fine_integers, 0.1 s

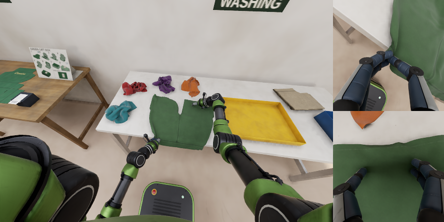R 800 -187 22, 50 2 -86, 4 -100 1, 99, tips 0 -59 146, 12 58 147, -12 58 146. L 422 143 29, 64 8 -76, 44 -85 28, 0, tips 0 7 145, 12 1 146, -12 -5 146. Base. Head 8 52. Camera 107 11 790, 61 9 -79, 14 -99 0
79981,-18700,2160,-30287,-704,-8153,9948,0,-5867,14560,1152,5781,14699,-1151,5800,14643,42228,14283,2851,27332,8008,10266,0,0,712,14471,1152,114,14608,-1151,-479,14640,0,0,0,1396,9073

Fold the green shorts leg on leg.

79999,-18700,2042,-30221,-707,-8136,9977,0,-5894,14555,1151,5818,14694,-1151,5703,14734,42251,14279,2841,27330,8003,10273,0,0,-728,13757,1152,1183,14079,-1151,748,14138,-11,8,1,1399,9072
